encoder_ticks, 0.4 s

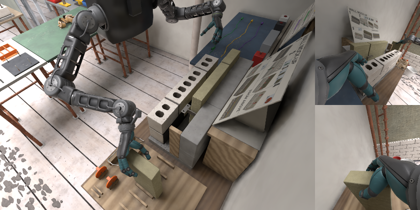R joints 29 56 -33 100 8 -70 131, 652 -449 1010, 73 13 -67, 17 -99 0, 64, tips 15 7 124, 21 86 125, 4 86 125, -13 87 122. L joints -29 34 45 122 103 -86 -5, 323 370 1040, -14 -70 -70, -96 27 -9, 96, tips 15 12 123, 21 -106 124, 4 -106 125, -13 -107 122. Torso joints 400. Base. Camera 905 -542 1672, -50 39 -78, 67 74 -6
2373,2682,1672,3188,2141,1249,3541,64,15,7,124,21,86,125,4,86,125,-13,87,122,1717,2439,2565,3434,3219,1074,1991,96,15,12,123,21,-106,124,4,-106,125,-13,-107,122,400,0,0,2048

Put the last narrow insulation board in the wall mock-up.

2373,2682,1672,3188,2141,1249,3541,51,15,14,124,21,79,125,4,79,125,-13,80,122,1717,2439,2565,3434,3219,1074,1991,96,15,12,123,21,-106,124,4,-106,125,-13,-107,122,400,0,0,2048
